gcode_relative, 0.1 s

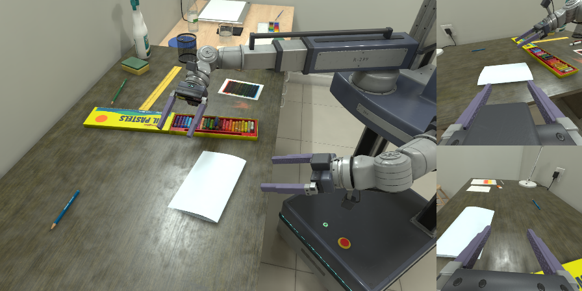R 712 -297 82, 74 52 -43, 57 -82 0, 80. L 596 -30 86, 52 -75 -41, -82 -57 0, 80. Camera 942 292 600, -39 -62 -68, -85 53 0

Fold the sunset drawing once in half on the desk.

M2
